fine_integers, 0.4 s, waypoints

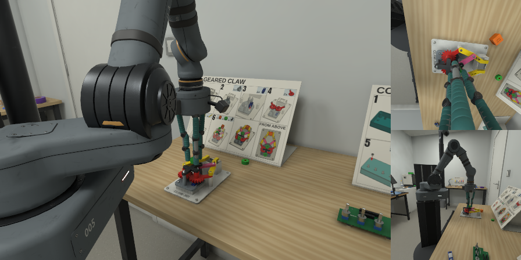R 258 360 92, 0 0 -100, -31 95 0, 24. Base. Camera 324 -262 399, -9 94 -34, 100 8 -4
25817,36010,9166,-4957,30988,38,2417,0,0,0

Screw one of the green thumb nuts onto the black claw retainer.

25821,36013,8756,-4952,30986,50,1128,0,0,-3
